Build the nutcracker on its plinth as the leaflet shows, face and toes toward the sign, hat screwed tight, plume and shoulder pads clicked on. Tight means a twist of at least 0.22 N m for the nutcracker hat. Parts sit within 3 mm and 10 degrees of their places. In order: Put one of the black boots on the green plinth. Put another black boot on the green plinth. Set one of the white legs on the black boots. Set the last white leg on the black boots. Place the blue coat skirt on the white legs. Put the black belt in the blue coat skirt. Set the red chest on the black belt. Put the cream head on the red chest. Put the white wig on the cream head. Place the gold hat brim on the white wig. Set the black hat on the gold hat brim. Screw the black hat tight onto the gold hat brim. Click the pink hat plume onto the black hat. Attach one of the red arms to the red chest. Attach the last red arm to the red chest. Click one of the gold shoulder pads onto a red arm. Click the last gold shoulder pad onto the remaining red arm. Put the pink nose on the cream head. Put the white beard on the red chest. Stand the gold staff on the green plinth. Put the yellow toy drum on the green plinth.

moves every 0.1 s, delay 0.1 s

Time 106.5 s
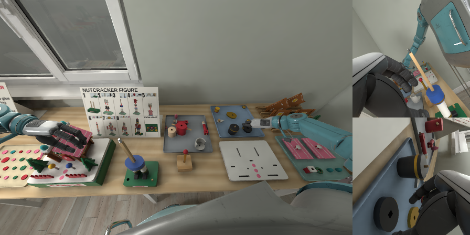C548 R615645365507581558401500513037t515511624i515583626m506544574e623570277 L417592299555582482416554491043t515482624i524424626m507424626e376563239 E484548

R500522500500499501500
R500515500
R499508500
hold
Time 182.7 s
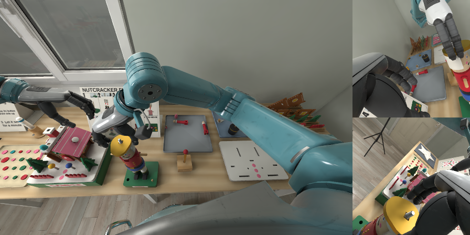C548 R460577295497600499400497498072t515503624i523589626m507590625e546563320 L423574315534593489414527457050t515485624i524421625m506421625e375554244 E484548

R501485500500501500500
R505475502500503500500t500503500i500498500m500498500
R521481510500508500500t500505500i500499500
R537493518500512499500t500502500
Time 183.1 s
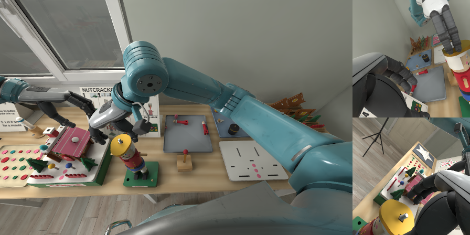C548 R461571296497600499400497500071t515503624i524590626m507590625e545560321 L423574315534593489414527457050t515485624i524421625m506421625e375555244 E484548

R547504523499514499500i500499500
R548510524499514500500
R548513523500514500500
R548514523500514499500
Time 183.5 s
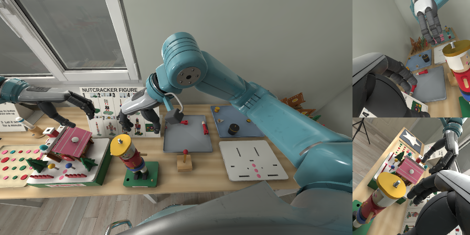C548 R476571303497600499401497517068t515506624i524589626m507589625e563561322 L423574315534593489414527457050t515485624i524421625m506421625e375555244 E484548

R548515523500514498500
R548516523500514499500
R547516523500514499500
R546517522500513499500
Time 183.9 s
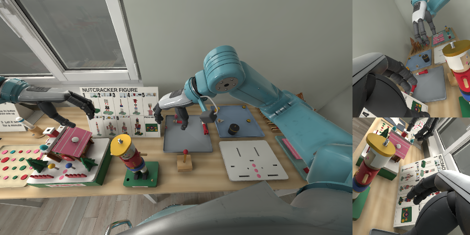C548 R500578315497600500408497539068t515506624i524588626m507589625e587565315 L423574315534593489414527457050t515485624i524421625m506421625e375555244 E484548

R546518522500513499500
R547518523500514499500
R547520523500514499500
R546522523500514499500
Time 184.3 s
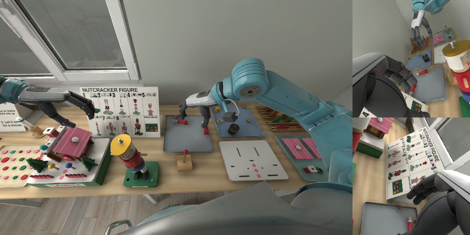C548 R520585325498600500418498557068t515506624i524588626m507589625e609563302 L423574315534593489414527457050t515485624i524421625m506421625e375555244 E484548

R545523523500514499500
R545522524500514500500
R545523523500514500500
R544523522500514499500
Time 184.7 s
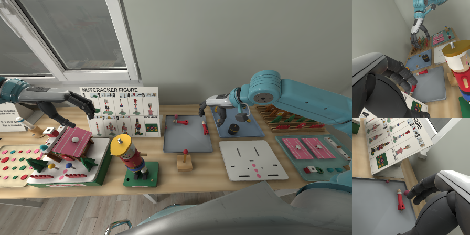C548 R540595335498600500431499573068t515506624i524588626m507588625e623554287 L423574315534593489414527457050t515485624i524421625m506421625e375555244 E484548

R543524522500514499500
R543526522500514500500
R544527522500514500500
R544527522500514499500
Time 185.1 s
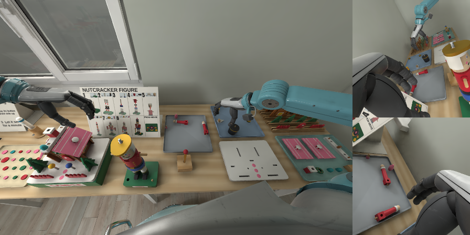C548 R558606345499600500448499585068t515506624i524588626m507588625e629546279 L423574315534593489414527457050t515485624i524421625m506421625e375555244 E484548

R544526522500515499500
R543527521500514499500
R542528521501514499500
R539531519501514499500
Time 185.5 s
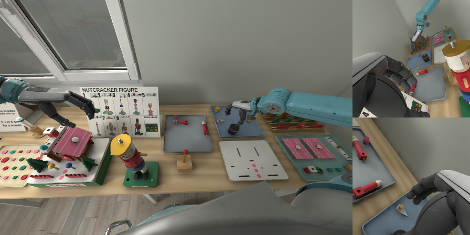C548 R578617354499600500467500594068t515506624i524588626m507588625e629545278 L423574315534593489414527457050t515485624i524421625m506421625e375555244 E484548

R526534512500511499500
R512533506500508500500
R503521502
R500507500501502499500
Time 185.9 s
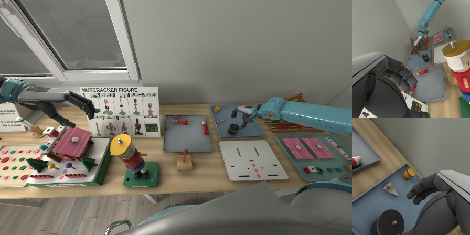C548 R589631360500600500483500599068t515506624i524588626m507588625e628552279 L423574315534593489414527457050t515485624i524421625m506421625e375554244 E484548

hold
R500499500500500500500
hold
hold
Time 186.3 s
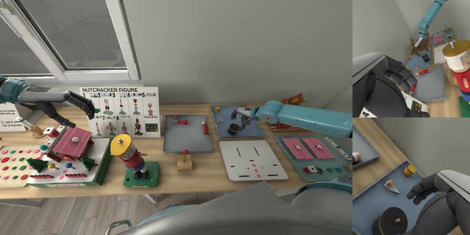C548 R589633360500600500485500599068t515506624i524588626m507588625e627553280 L423574315534593489414527457050t515485624i524421625m506421625e375555244 E484548

R500510500
R500520500
R500522499
R501518499
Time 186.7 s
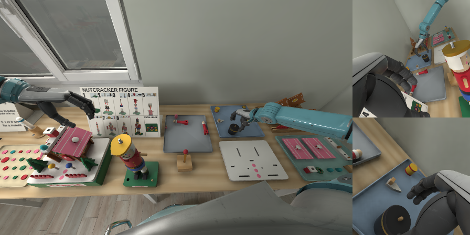C548 R590637360500600500485500599068t515506624i524588626m507588625e627556280 L423574315534593489414527457050t515485624i524421625m506421625e375555244 E484548

R500514500
R500509500e498503502
R500505500
Rt500503500i500498500m500497500
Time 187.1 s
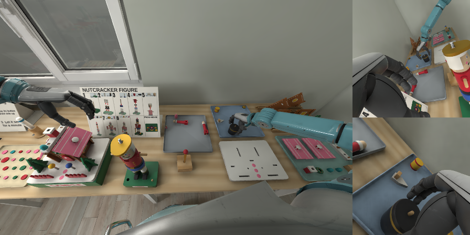C548 R590643360500600500485500599068t515506624i524588626m507588625e625560281 L423574315534593489414527457050t515485624i524421625m506421625e375555244 E484548

R500501500500501500500t500509500i500492500m500492500
R500500500t500513500i500489500m500488500
Rt500512500i500489500m500488500
Rt500501500i500500499m500499500
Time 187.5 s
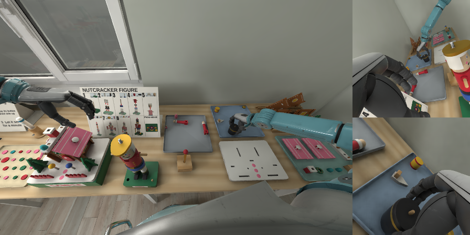C548 R590644360500600500486500599053t515513624i524581626m507581625e625560281 L423574315534593489414527457050t515485624i524421625m506421625e375555244 E484548

Rt501508499i499498499m500498499
Rt501517497i499495499m500494498
R500497500t501519497i499492500m499492498
R500494500t501519496i499489499m499489497
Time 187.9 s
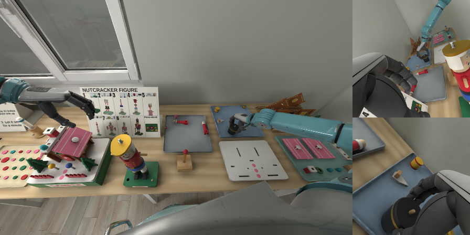C548 R590644360500600500486500599048t515516624i524580625m507579625e625560281 L423574315534593489414527457050t515485624i524421625m506421625e375555244 E484548

R500490500t501519497
R500488500i499489499
R500486500
R500487500
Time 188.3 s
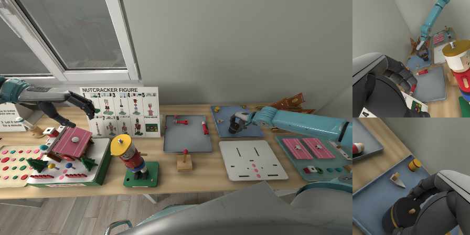C548 R590640360500600500486500599047t515517624i523579625m506578625e626557280 L423574315534593489414527457050t515485624i524421625m506421625e375555244 E484548

R500492500
hold
hold
hold
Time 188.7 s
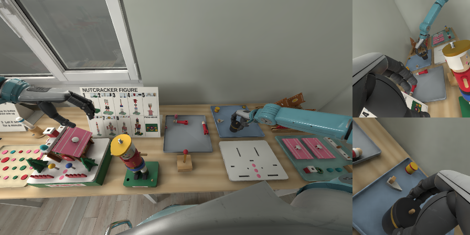C548 R590637360500600500486500599047t515516624i523579626m506578625e627555280 L423574315534593489414527457050t515485624i524421625m506421625e375555244 E484548

hold
R495489498500495500500
R488477495500491500500
R476471489500487500500
R465470483499484500500t500520496m501490498
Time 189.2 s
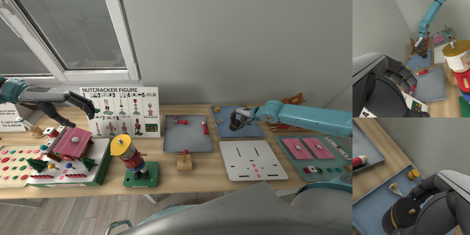C548 R586630358500600500477500597047t515516624i523579626m506578625e628552279 L423574315534593489414527457050t515485624i524421625m506421625e375555244 E484548

R460471480499482500500
R458472480499482501500
R458473479499482501500
R458473479499482500500
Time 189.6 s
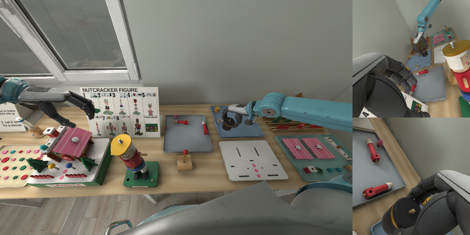C548 R569618350500600500453500588047t514516624i524579626m507579625e629547279 L423574315534593489414527457050t515485624i524421625m506421625e375555244 E484548

R458474479499482500500
R458474480499482501500
R458474480499482501500
R458474480499483501500
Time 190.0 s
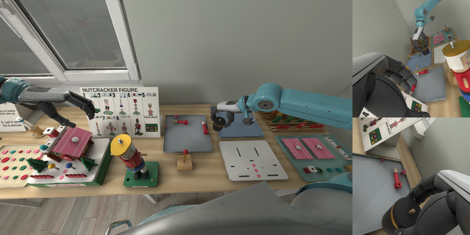C548 R551607341500600499431501572047t514516624i524579626m507579625e627550281 L423574315534593489414527457050t515485624i524421625m506421625e375555244 E484548

R457474480499483501500
R457474480499482500500
R457475480499482500500e475517530
R457475480499482501500
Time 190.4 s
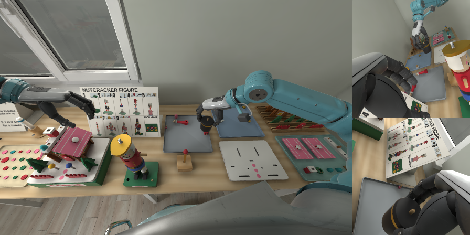C548 R532596332500600498414502552047t514516624i524579626m507579625e620558291 L423574315534593489414527457050t515485624i524421625m506421625e375555244 E484548

R457474479499483501500
R457475479499483500500
R458475480500482500500
R458475480500482501500
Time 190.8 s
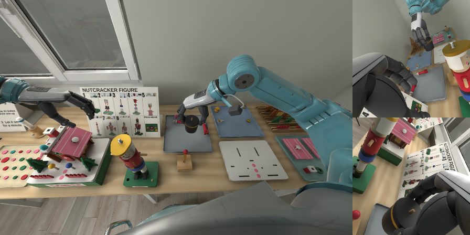C548 R514585322501600497404502528047t514516624i524579626m507579625e605563305 L423574315534593489414527457050t515485624i524421625m506421625e375555244 E484548

R458474479499483501500t502520497
R458474479499483501500
R457474480499482501500
R457475480499482500500
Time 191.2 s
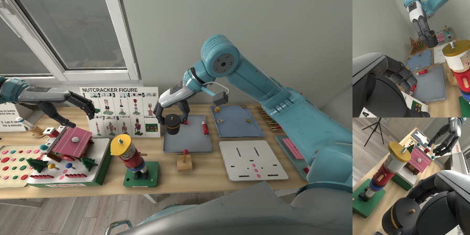C548 R498575314501600497400501505047t514516624i524579626m507578625e584562317 L423574315534593489414527457050t515485624i524421625m506421625e375555244 E484548

R457475479500483500500
R457476479500483501500
R457476479499482501500
R457477479499483501500
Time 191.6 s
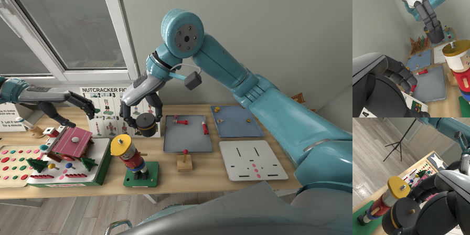C548 R477563304502600496403501475047t514516624i524579626m507578625e561555323 L423574315534593489414527457050t515485624i524421625m506421625e375555244 E484548

R459481479500484501500
R465487481500485501500
R478501488500489501500
R492512495500493501500t503520496m499490498
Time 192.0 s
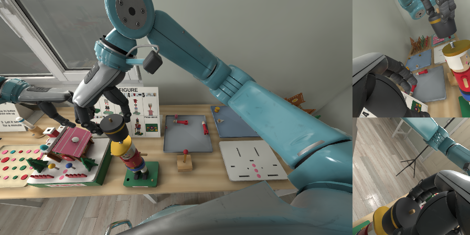C548 R461556295503600496412501453047t514516624i524579626m507579625e540548322 L423574315534593489414527457050t515485624i524421625m506421625e376555244 E484548

R499511500
hold
hold
hold
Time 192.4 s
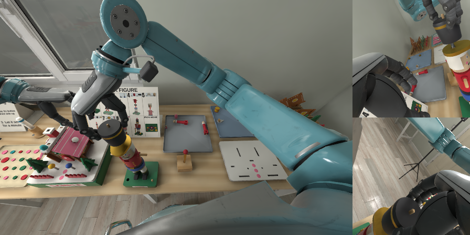C548 R460560295502600496414500449047t516516624i524579626m506578625e538550321 L423574315534593489414527457050t515485624i524421625m506421625e375555244 E484548

R501502502
R501504503
R500504502
R500503501
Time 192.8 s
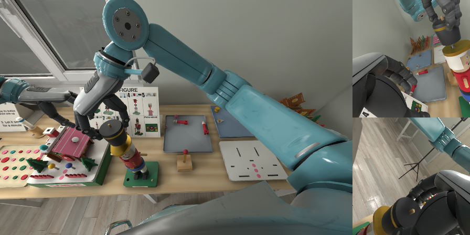C548 R460561296502600496414500450047t516516624i524579626m506578625e538551321 L423574315534593489414527457050t515485624i524421625m506421625e375555244 E484548

R500502501501500500500
R500502501t500520496
R499502500
R499502499
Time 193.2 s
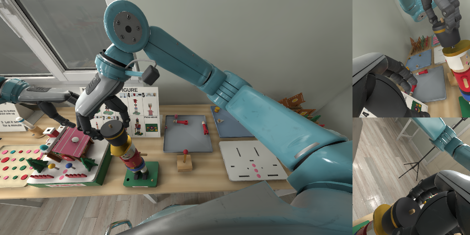C548 R460562296502600497414500450047t516517624i524579626m506578625e538551321 L423574315534593489414527457050t515485624i524421625m506421625e375555244 E484548

hold
R501502499
hold
R501503500
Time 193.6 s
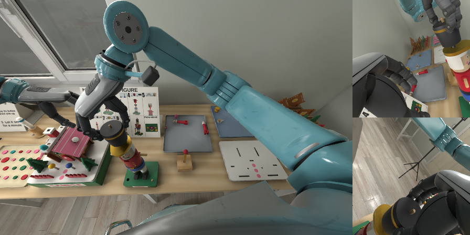C548 R460562296502600497414500450047t515517624i524579626m506578625e538552321 L423574315534593489414527457050t515485624i524421625m506421625e375555244 E484548

R500503501
hold
R499503501t501519496i499489498m500490498
R500503499
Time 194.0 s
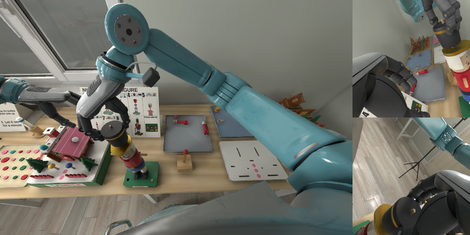C548 R460563296502600497414500450045t515518624i524578626m506577625e539552321 L423574315534593489414527457050t515485624i524421625m506421625e375555244 E484548

R500502499
hold
hold
R500501499500500501500 L503510495495494495500t500506500i500494500m500494500
R500503499 L505521490490488490500t500511500i500489500m500489500
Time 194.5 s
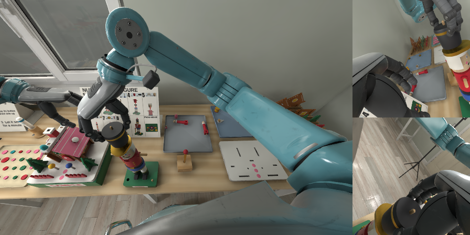C548 R460564296502600497414500450046t515517624i524578625m506578625e539553321 L423574315534593489414527457050t515485624i524421625m506421625e375555244 E484548

R500504499501500501500 L506528486487484487500t500511500i500489500m500489500
R500504499 L507530485486482486500
L507531484485482485500
L507531484484482485500
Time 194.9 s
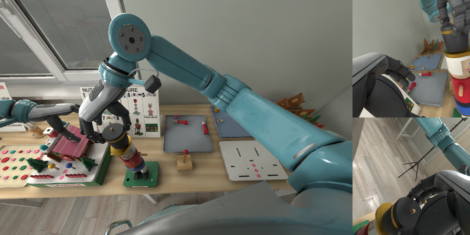C548 R460565295501600498414499450046t515517624i524578625m506578625e540554321 L427584310553583483431531435072t515496624i524409625m506410625e373560233 E484548

L508531485484482485500t500501500e497505473
L508531485485482485500e498504473
L508531484485482485500e499504474
L510531484485482485500
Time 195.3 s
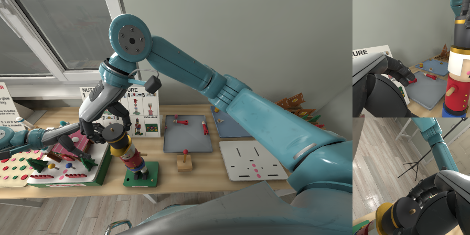C548 R460565295501600498414499450046t515517624i524578625m506578625e540554321 L430597303575564483458526413074t515498624i524409625m506409625e372563221 E484548

L513530485485481486500
L515528487486482486500e506515478
L519522491488485488500e508519483
L523516495490488490500e508518489
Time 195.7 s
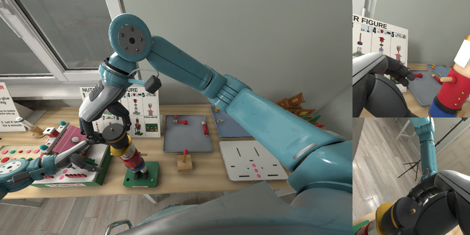C548 R460565295501600498414499450046t515517624i524578625m506578625e540554321 L436609297590544494488511401074t515498624i524409625m506409625e373567211 E484548

L524510498494493495500e508516495
L523508500e508516499
L522508500500500500500e508516502
L522508500
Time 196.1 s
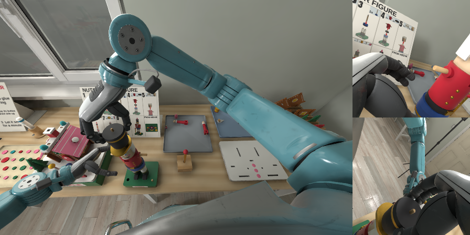C548 R460565295501600498414499450046t515517624i524578625m506578625e540554321 L446614296594535501500502400074t515498624i524409625m506409625e377574209 E484548

L521508500
L520507500
L517506500
L513505500
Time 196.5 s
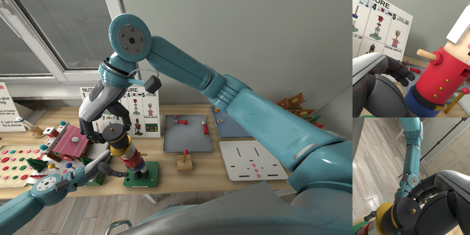C548 R460565295501600498414499450046t515517624i524578625m506578625e540554321 L455618296594535501500502400074t515498624i524409625m506409625e379579211 E484548

hold
L502501500t500497500i500502500m500503500
Lt500491500i500508500m500508500
Lt500488500i500512500m500512500
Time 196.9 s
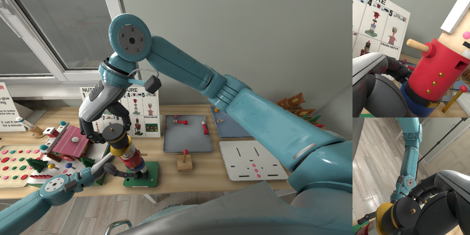C548 R460565295501600498414499450046t515517624i524578625m506578625e540554321 L459619296594535501500502400074t515498624i524409625m506409625e380581212 E484548

Lt500488500i500512500m500512500
Lt501500500i500502500m500503500
Rt502520496m500490497 Lt500495500i500501500m500502500
Ri499490499 Lt501488499i499504500m500504499
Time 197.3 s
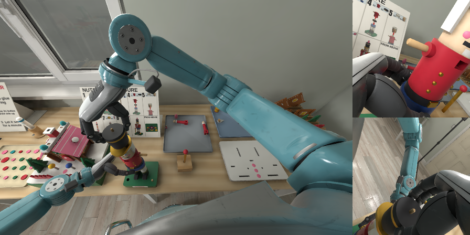C548 R460565295501600498414500450041t514520624i524576625m506575625e540554321 L459619296594535501500502400051t515487624i524421626m506421626e380581212 E484548

Lt501479497i499510499m500509498
Rt502519496
Lt501480496i499511498m500511497
hold
hold
Lt502479497
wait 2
R500501501500519500500
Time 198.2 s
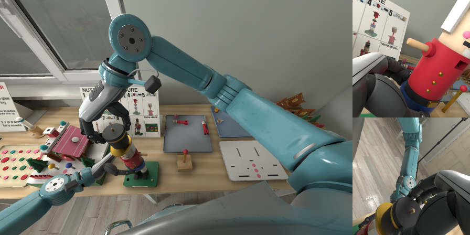C548 R460565295501600498414499450045t514517624i524578626m505577625e540554321 L459619296594535501500502400048t515485624i523422625m506422625e380581212 E484548

R500501501499539499500t503527494i498486498m501487497
R502500500499546500500t503525494
R501501499500547500500
R501501499500547500500t503520496i499489498m500490498
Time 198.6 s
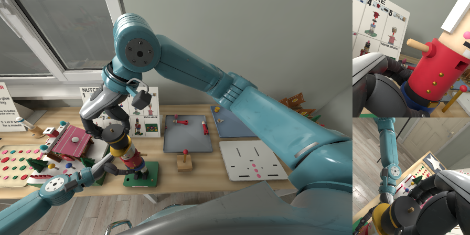C548 R460565296500600497400500492040t514520624i524576626m506575625e543552322 L458619296594535501500502400047t515484625i523423625m506423625e380581212 E484548

R500501499500547500500t503518496i499490498m500491498e488471500
R500501499500547500500t502516497i499491498e487450499
R501501499500544500500t502514498i499492499m500493499e483444494
R501501500500528500500t502513498i499493499m500494499e488463494
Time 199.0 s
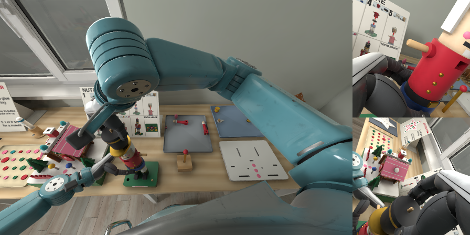C548 R461565296498600498418499558041t514519624i525576625m506574625e540539322 L458619296594535501500502400048t515485625i523422625m506422625e380581212 E484548

R500500500500511500500
Rt503514498m500494499 Lt501478496i500510499m500511498
Rt503515498i498492499
R499501500t502513498i499493499m500495499
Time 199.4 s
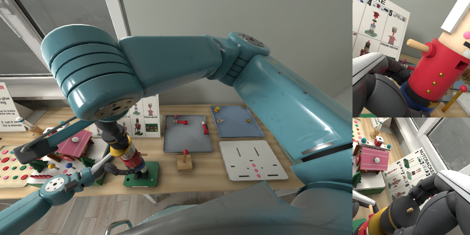C548 R461565296498600499436499576044t514517624i525577626m506575625e536530321 L459619296594535501500502400048t515485625i524422625m506422625e380581212 E484548

Rt500505500i500497500m500498500
R500501500t499500500i501500500m500501500
Ri500501500m500501500
Rt500500499i500502500m500502500
Rt500499500i499502500m500502500
